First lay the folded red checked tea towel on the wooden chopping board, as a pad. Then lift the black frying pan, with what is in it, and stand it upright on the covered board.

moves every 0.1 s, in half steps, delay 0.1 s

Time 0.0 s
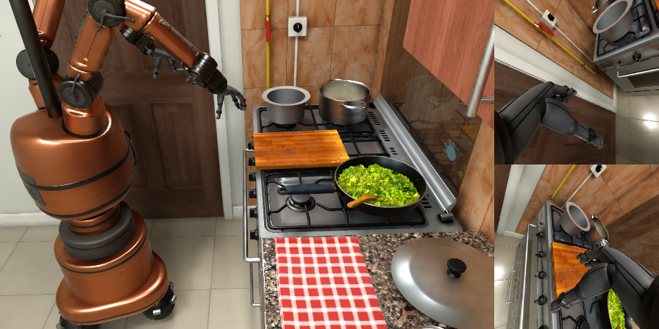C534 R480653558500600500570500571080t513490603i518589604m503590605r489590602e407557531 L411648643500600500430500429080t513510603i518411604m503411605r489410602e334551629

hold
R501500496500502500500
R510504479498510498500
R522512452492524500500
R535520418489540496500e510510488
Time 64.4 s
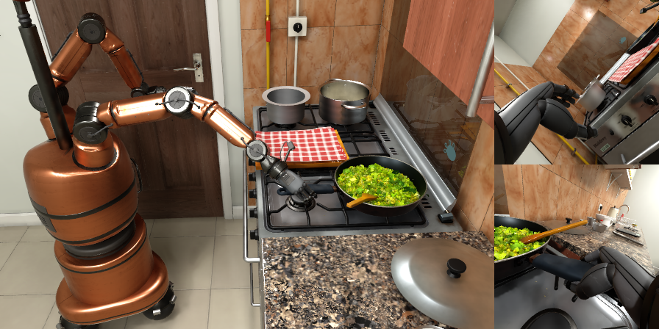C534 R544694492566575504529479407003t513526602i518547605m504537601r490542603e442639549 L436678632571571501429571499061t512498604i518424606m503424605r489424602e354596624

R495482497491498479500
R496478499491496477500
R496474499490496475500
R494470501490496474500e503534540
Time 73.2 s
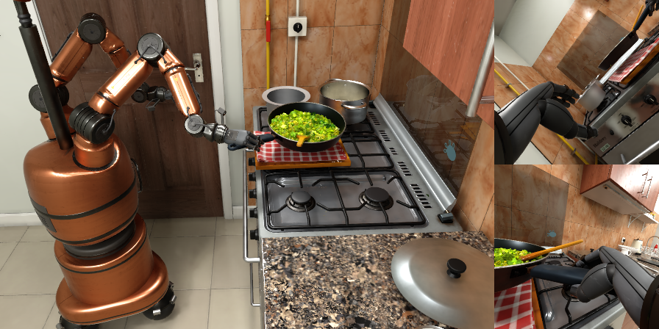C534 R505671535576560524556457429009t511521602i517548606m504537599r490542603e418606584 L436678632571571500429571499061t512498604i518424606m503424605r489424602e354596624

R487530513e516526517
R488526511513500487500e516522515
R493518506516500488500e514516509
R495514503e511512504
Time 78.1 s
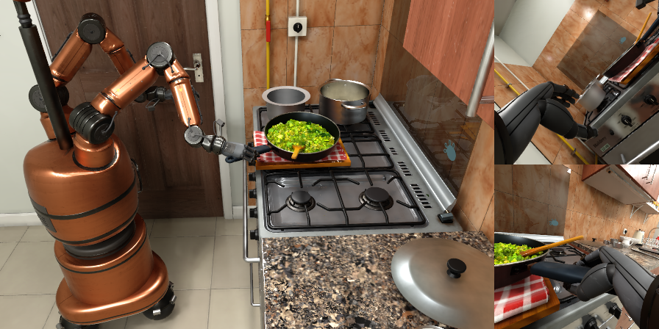C534 R501686540573563526558463427006t512523602i517548605m504535599r490542603e422615589 L436678632571571500429571499061t512498604i518424606m503424605r489424602e354596624

hold
hold
hold
hold
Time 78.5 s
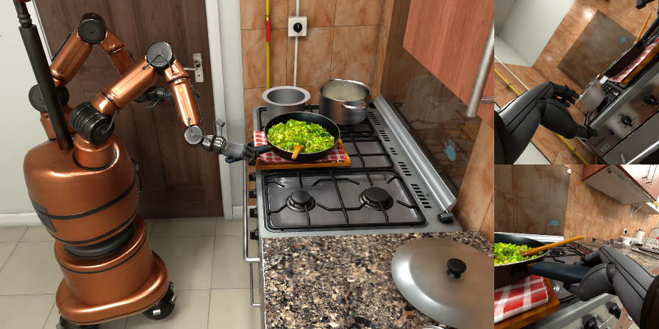C534 R501686540573563526558463427006t512523602i517548605m504535599r490542603e422615589 L436678632571571500429571499061t512498604i518424606m503424605r489424602e354596624

hold
hold
hold
hold
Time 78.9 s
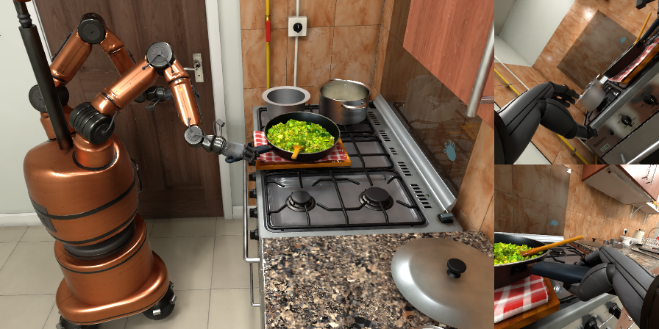C534 R501686540573563526558463427006t512523602i517548605m504535599r490542603e422615589 L436678632571571500429571499061t512498604i518424606m503424605r489424602e354596624

hold
hold
hold
hold
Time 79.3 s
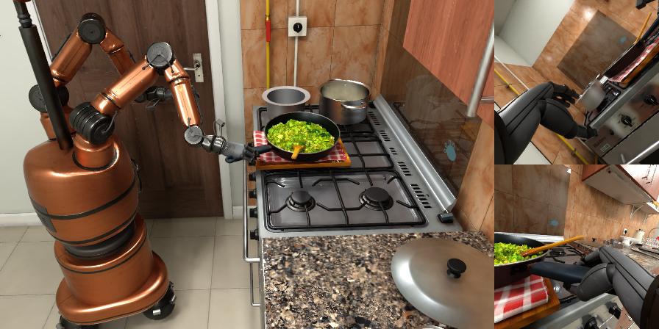C534 R501686540573563526558463427006t512523602i517548605m504535599r490542603e422615589 L436678632571571500429571499061t512498604i518424606m503424605r489424602e354596624

hold
hold
hold
hold
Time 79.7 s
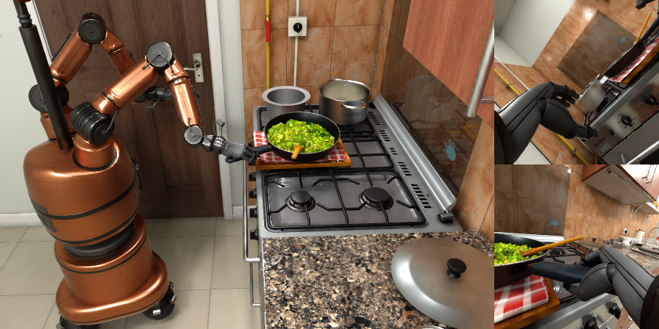C534 R501686540573563526558463427006t512523602i517548605m504535599r490542603e422615589 L436678632571571500429571499061t512498604i518424606m503424605r489424602e354596624

hold
hold
hold
hold
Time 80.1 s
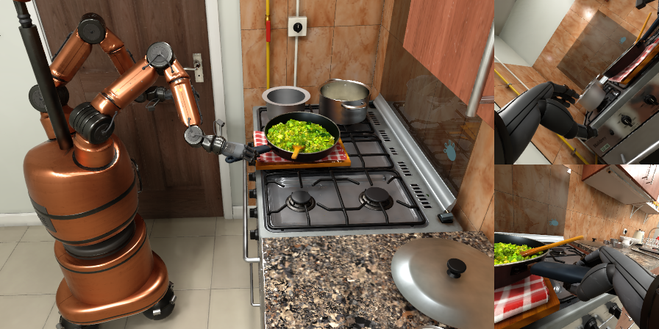C534 R501686540573563526558463427006t512523602i517548605m504535599r490542603e422615589 L436678632571571500429571499061t512498604i518424606m503424605r489424602e354596624

hold
hold
hold
hold
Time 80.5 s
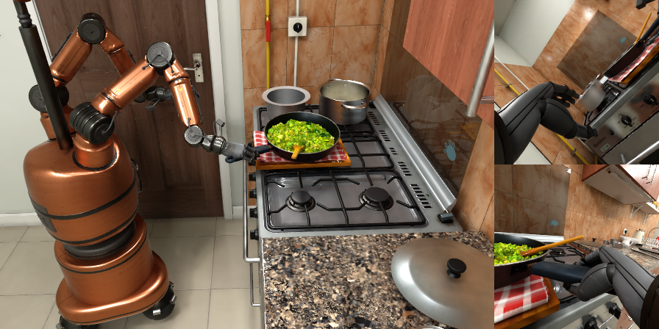C534 R501686540573563526558463427006t512523602i517548605m504535599r490542603e422615589 L436678632571571500429571499061t512498604i518424606m503424605r489424602e354596624

hold
hold
hold
hold
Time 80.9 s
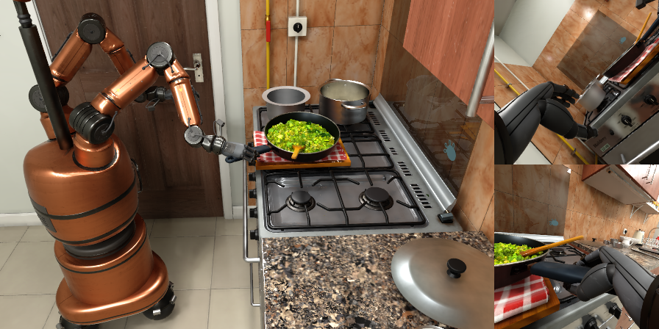C534 R501686540573563526558463427006t512523602i517548605m504535599r490542603e422615589 L436678632571571500429571499061t512498604i518424606m503424605r489424602e354596624

hold
hold
hold
Ri499474485
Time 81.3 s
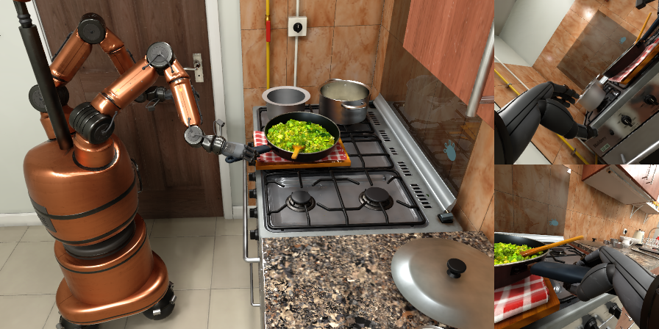C534 R501686540573563526558463427006t512523602i517548605m504535599r490542603e422615589 L436678632571571500429571499061t512498604i518424606m503424605r489424602e354596624

hold
hold
hold
hold
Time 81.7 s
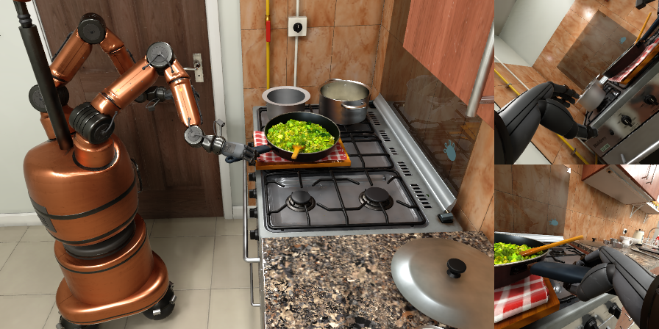C534 R501686540573563526558463427006t512523602i517548605m504535599r490542603e422615589 L436678632571571500429571499061t512498604i518424606m503424605r489424602e354596624

R498498500
R500504500499500506500t509522493i499480490
R500506500t503508499i500493498
Rt499498500i500501500m500501500r500501500
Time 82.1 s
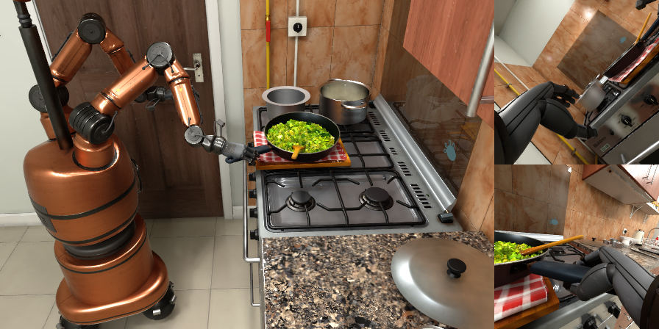C534 R501687539571566524559463428005t513524602i518547605m504535599r490542603e421615589 L436678632571571500429571499061t512498604i518424606m503424605r489424602e354596624

Rt500496500i500504500m500504501r500504500
R498502500t501496500i500505500m500506501r500506500
Rt502486501i500519499m501526505r500524500
Rt503475501i500529500m501537506r500530501
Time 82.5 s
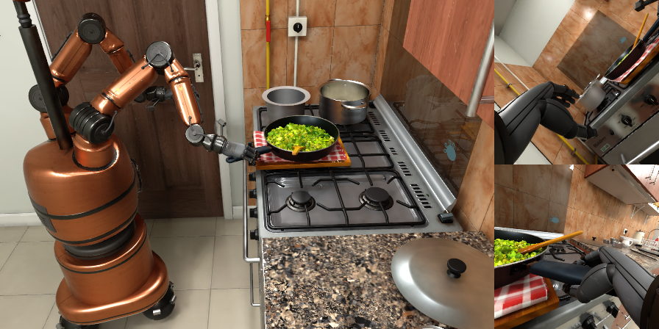C534 R501687540571566524559464428013t510518603i517550605m504537599r490544602e421615589 L436678632571571500429571499061t512498604i518424606m503424605r489424602e354596624

Rt503472499i500525500m500533505
Rt501488500i500514500
Rt500502500m499509500r500508498
Rt499508501m499505500
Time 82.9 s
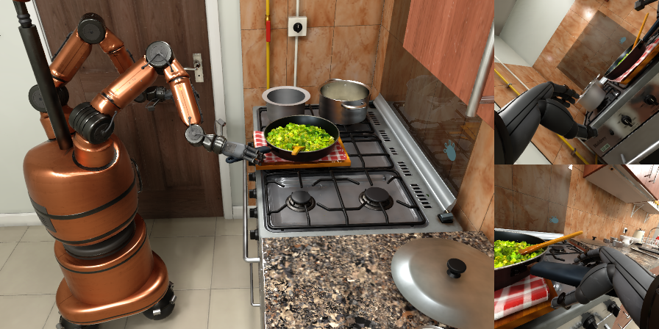C534 R501687540571565525559464427072t514492603i518579606m505574605r490574604e422614589 L436678632571571500429571499061t512498604i518424606m503424605r489424602e354596624

Rr500504499
hold
Rt500501500
hold
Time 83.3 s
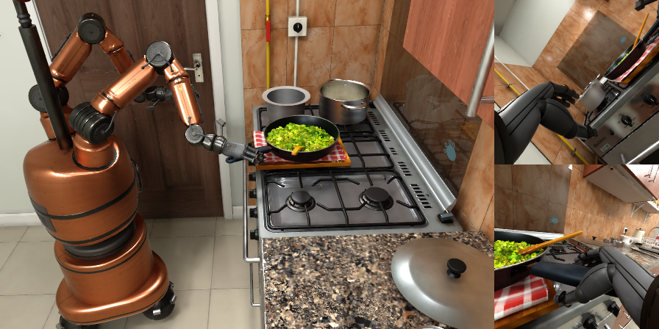C534 R501687540571565526559464427067t513499604i518579606m504578605r490579602e422614589 L436678632571571500429571499061t512498604i518424606m503424605r489424602e354596624

hold
R498502498t500499500i500501500m500501500r500501500
R497490497
R495476497t500497500i500503500m500503500r500503500
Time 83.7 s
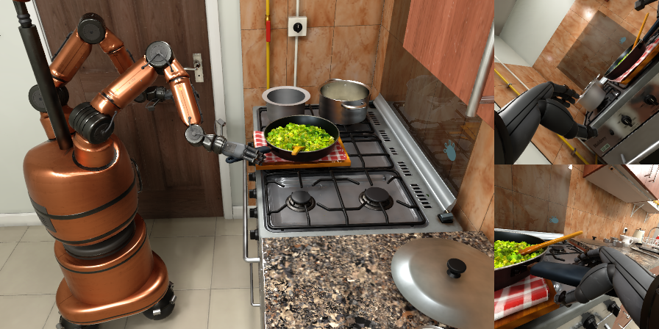C534 R501687540571565526559464427066t513500604i518579606m504579605r490579602e422614589 L436678632571571500429571499061t512498604i518424606m503424605r489424602e354596624

R492460493
R490448490t500496500i500504500m500505500r500504500e474456485
R485442481503502503500e468444474
R480438466506504507500t500496500i500504500m500505500r500504500e459432456
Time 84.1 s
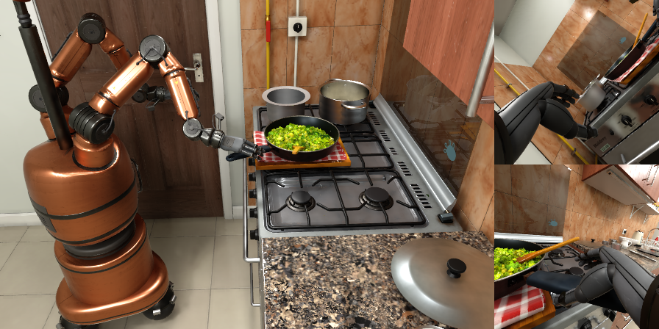C534 R500679538571565525559464427073t513496604i518583606m504582605r489582602e418607586 L436678632571571500429571499061t512498604i518424606m503424605r489424602e354596624

R472436449508506510500r500503500e450422433
R467434436511508514500t500496499i500503499m500504500r500505500e438418415
R466432430512508516500e430422405
R466436430512508516500t500497499i500504499m500503500r500503500e425434402
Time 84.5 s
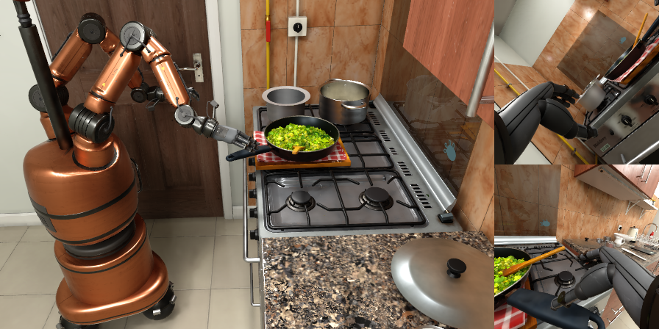C534 R494666528568569526558473423080t512492604i518585605m504587605r489587602e407591573 L436678632571571500429571499061t512498604i518424606m503424605r489424602e354596624

R470448441509508514500
R477460454507506513500r500501500
R488478474504504507500
R496492491
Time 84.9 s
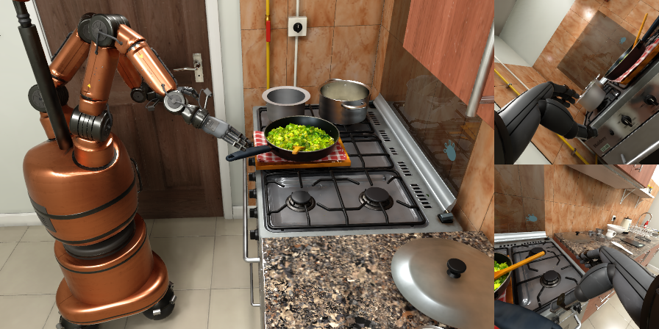C534 R488655516561574528555485418080t512490603i518589604m504589605r489590602e393580555 L436678632571571500429571499061t512498604i518424606m503424605r489424602e354596624

hold
hold
hold
hold
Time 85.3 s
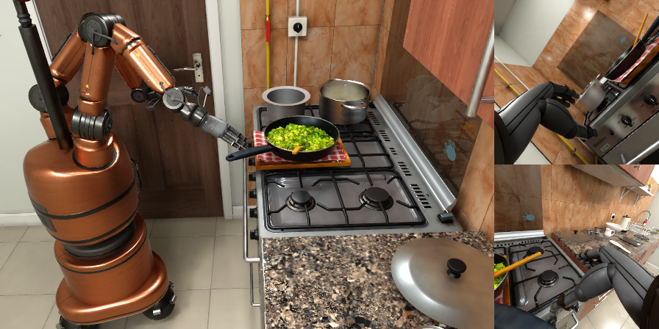C534 R487654514561574528555486417080t512489603i518589604m504589605r489590602e391580554 L436678632571571500429571499061t512498604i518424606m503424605r489424602e354596624

R500502500
R500504500
R500502500
hold
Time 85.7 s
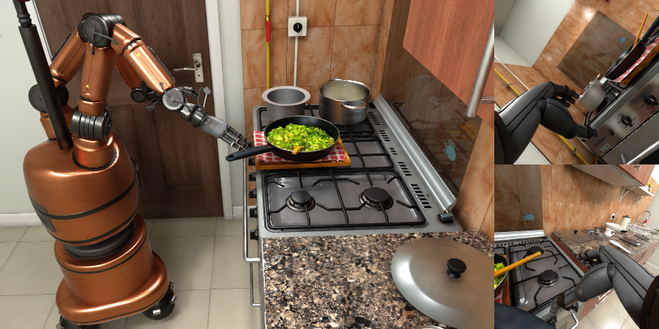C534 R487654514561574528555486418080t512489603i518589604m504589605r489590602e392580554 L436678632571571500429571499061t512498604i518424606m503424605r489424602e354596624

hold
hold
hold
hold
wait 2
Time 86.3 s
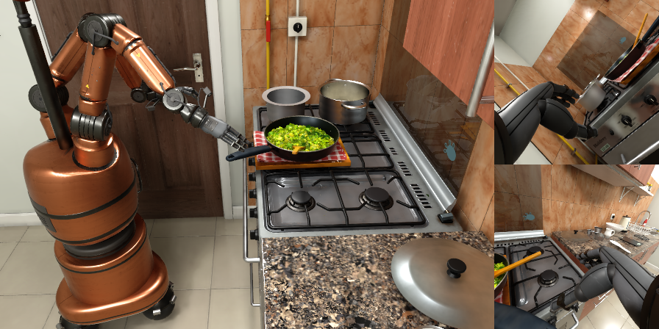C534 R487654514561574528555486418080t512489603i518589604m504589605r489590602e392580554 L436678632571571500429571499061t512498604i518424606m503424605r489424602e354596624

hold
hold
hold
hold
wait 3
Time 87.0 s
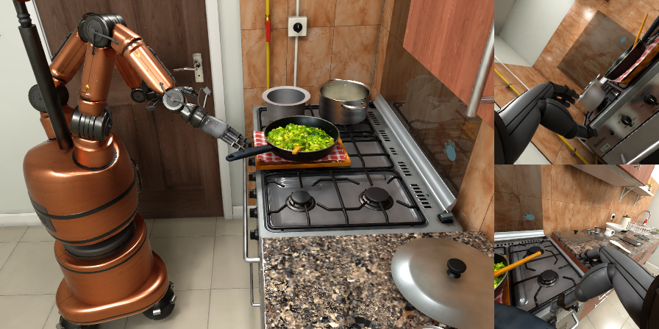C534 R487654514561574528555486418080t512489603i518589604m504589605r489590602e392580554 L436678632571571500429571499061t512498604i518424606m503424605r489424602e354596624

hold
hold
hold
hold
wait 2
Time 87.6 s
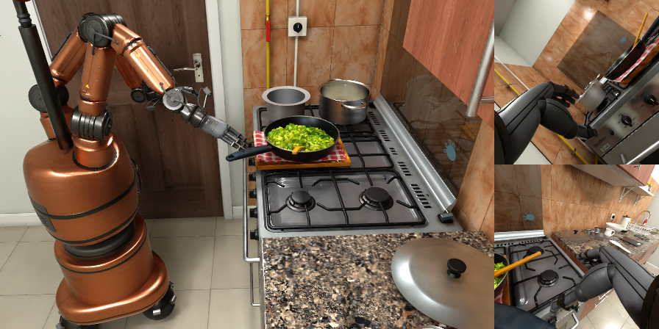C534 R487654514561574528555486418080t512489603i518589604m504589605r489590602e392580554 L436678632571571500429571499061t512498604i518424606m503424605r489424602e354596624

done
